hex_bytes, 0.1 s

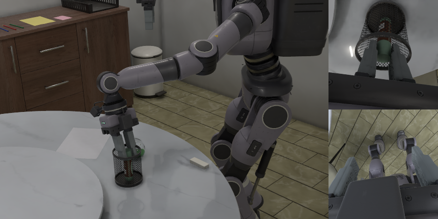R -70 454 1825, 0 100 0, 3 0 100, 94. L -127 674 1209, 20 95 -23, 76 0 65, 24. Camera 762, -1 41 91, 100 4 0

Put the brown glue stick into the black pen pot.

80080080080080080000080080080080080080096F
